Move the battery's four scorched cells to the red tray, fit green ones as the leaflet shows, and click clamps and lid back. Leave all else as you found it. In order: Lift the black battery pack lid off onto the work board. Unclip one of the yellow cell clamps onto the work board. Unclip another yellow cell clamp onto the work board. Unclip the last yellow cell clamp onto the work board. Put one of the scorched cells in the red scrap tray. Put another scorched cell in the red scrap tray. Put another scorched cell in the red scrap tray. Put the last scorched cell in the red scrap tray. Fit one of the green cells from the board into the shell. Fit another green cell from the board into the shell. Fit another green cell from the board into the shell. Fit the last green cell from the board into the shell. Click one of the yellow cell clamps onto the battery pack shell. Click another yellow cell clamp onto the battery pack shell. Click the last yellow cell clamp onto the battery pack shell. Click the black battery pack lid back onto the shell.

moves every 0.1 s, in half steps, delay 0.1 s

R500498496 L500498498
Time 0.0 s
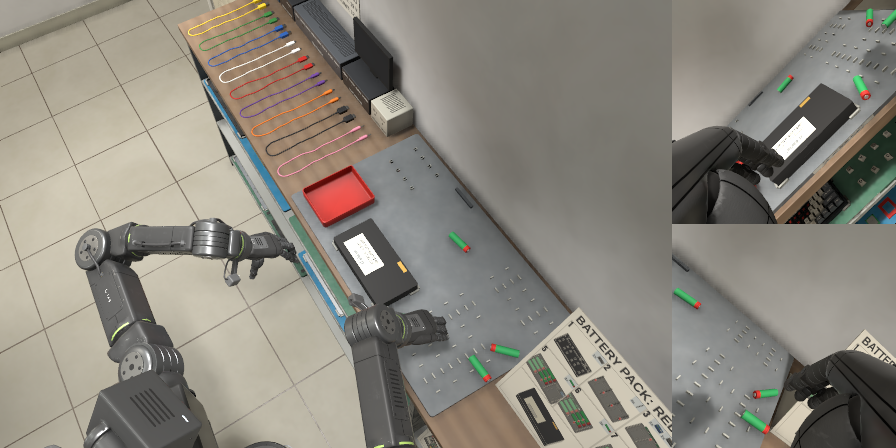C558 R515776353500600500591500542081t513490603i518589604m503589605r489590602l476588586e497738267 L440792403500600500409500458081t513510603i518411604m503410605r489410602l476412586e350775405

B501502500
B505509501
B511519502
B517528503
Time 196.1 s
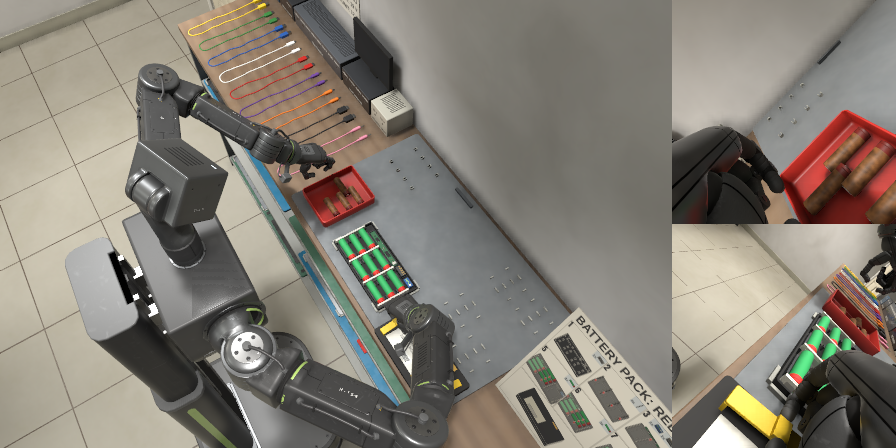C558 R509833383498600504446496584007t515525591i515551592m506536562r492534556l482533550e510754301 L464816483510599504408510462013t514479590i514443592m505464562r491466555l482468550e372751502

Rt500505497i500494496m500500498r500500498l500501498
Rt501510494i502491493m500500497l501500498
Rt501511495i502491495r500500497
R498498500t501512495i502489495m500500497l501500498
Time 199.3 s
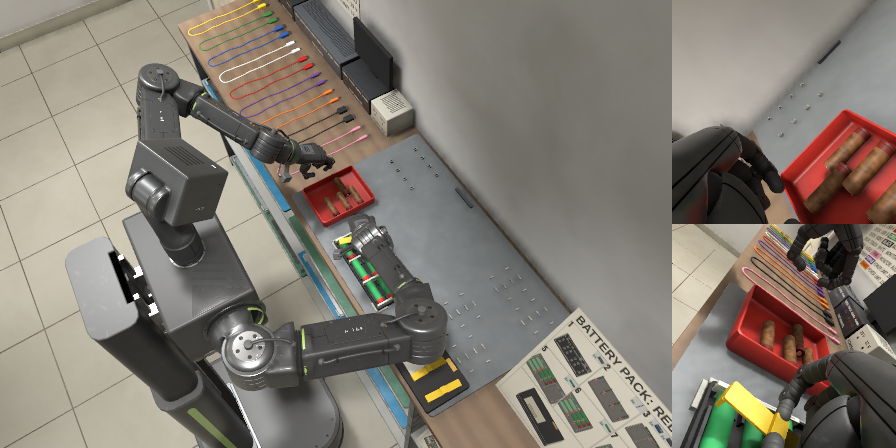C558 R487829440498600510482490598005t518526590i519549592m506537553r491536547l482535543e516759348 L463816484510599504408510462013t514479590i514443592m505464562r491466555l482468550e372751502

R500506498
hold
hold
hold
hold
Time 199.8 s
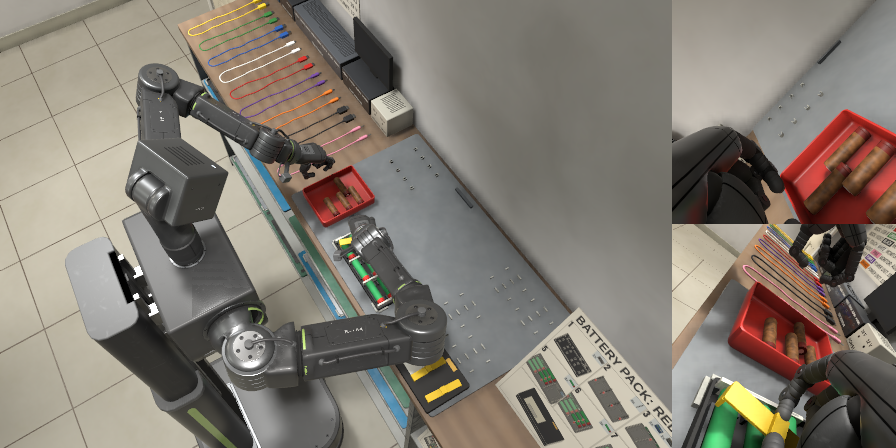C558 R487831440498599510482490598005t518526590i519549592m506537553r491536547l482535543e516760348 L463816484510599504408510462013t514479590i514443592m505464562r491466555l482468550e372751502

hold
R500498496
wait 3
R498504496500478498500
R500508498502458494500e497446538
R504510500503444492500e497460534
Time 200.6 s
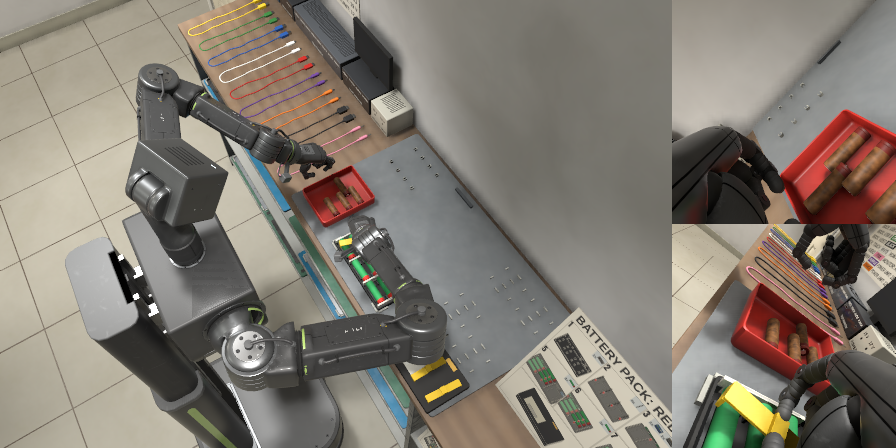C558 R487831439498600510477490597005t518526590i519549592m506537553r491536547l482535543e516759348 L463816484510599504408510462013t514479590i514443592m505464562r491466555l482468550e372751502

R506510502504454494500e496496520
R504512500e498518502
R500514498502486498500
R498514496
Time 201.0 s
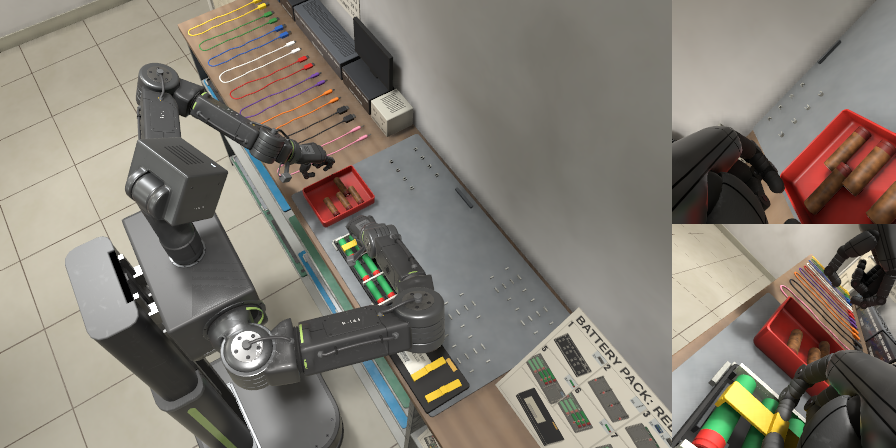C558 R488833440499599511455490589005t518526590i519549592m506537553r491536547l482535543e516755352 L463817484510599504408510462013t514479590i514443592m505464562r491466555l482468550e372750502

R498512498
R498510498
R498508498
Rt501510496i499488492
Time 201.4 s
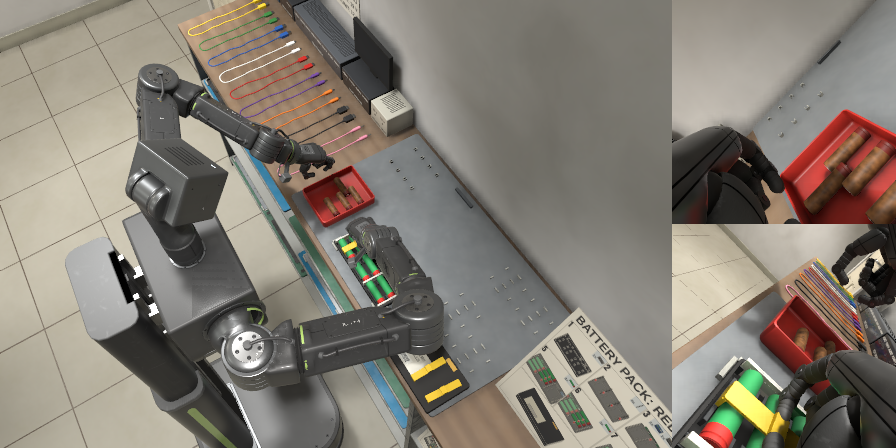C558 R488835440500599511454490588004t518526590i519549592m506537553r491536547l482535543e515758352 L463816484510599504408510462013t514479590i514443592m505464562r491466555l482468550e372751502

hold
hold
Rt501510497i501489493 L500498498
R500502496t501505499i501494497
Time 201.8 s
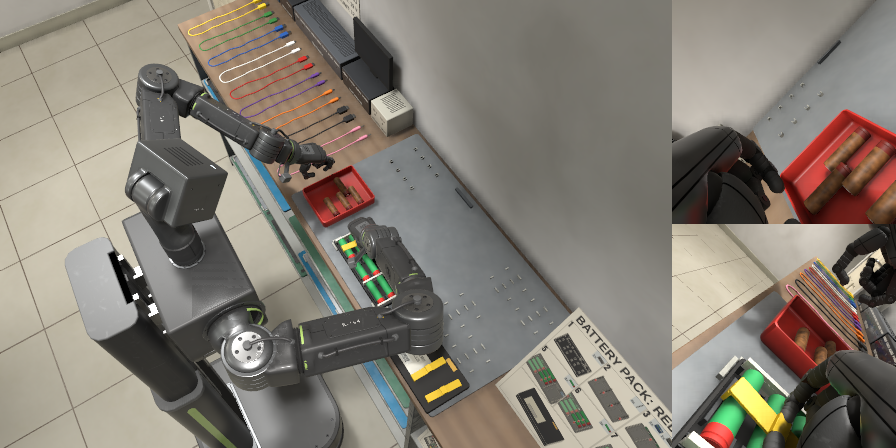C558 R488835440500599511454490588004t518526589i516549591m506537553r491536547l482535543e515758353 L463816484510599504408510462013t514479590i514443592m505464562r491466555l482468550e372751502

R500500496t500501500i500499500
Rt500499500i499500500
R500498496t500498500i500501500
R500496496t500497500i500501500
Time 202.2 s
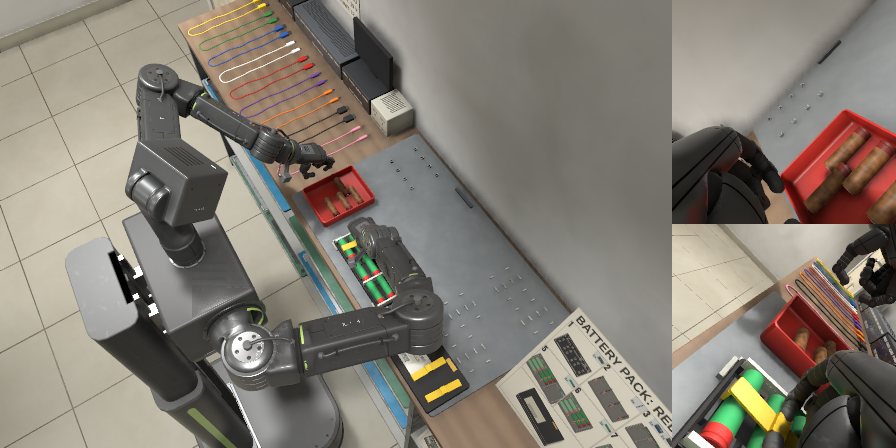C558 R488835440500599511454490588006t518526589i516550592m506537553r491536547l482535543e515758352 L463816484510599504408510462013t514479590i514443592m505464562r491466555l482468550e372751502

R500490496t500497500i500502499
R500484498
R498478498t499500500
R498478498t500502500i500501500
